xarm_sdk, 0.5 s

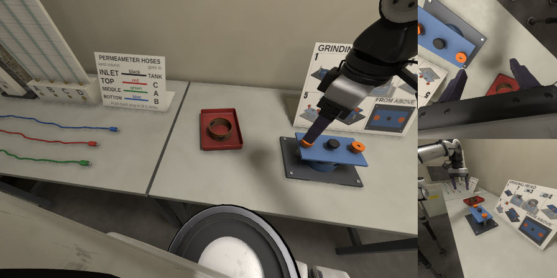R 540 -141 233, 0 0 -100, -85 53 0, 80. Base. Camera 242 22 489, 59 18 -78, 29 -96 0
arm.set_servo_cartesian([540.0, -140.5, 232.7, -179.9, 0.2, -121.7])
arm.set_gripper_position(619)
base.move(0.0, 0.0, 0.0)

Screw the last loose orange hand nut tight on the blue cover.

finish()
